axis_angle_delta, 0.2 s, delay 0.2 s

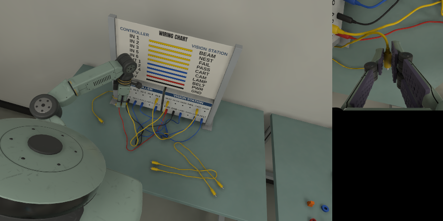R 725 86 148, -5 11 -99, -92 -39 0, 12. Base. Camera -32 -233 1041, 66 8 -75, 24 -96 12

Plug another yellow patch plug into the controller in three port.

position: 0.3 -2.3 0.2; rotation: 0.00 0.01 -1.00 42.7; gripper: 0.0
base: 0.0 0.0 0.0
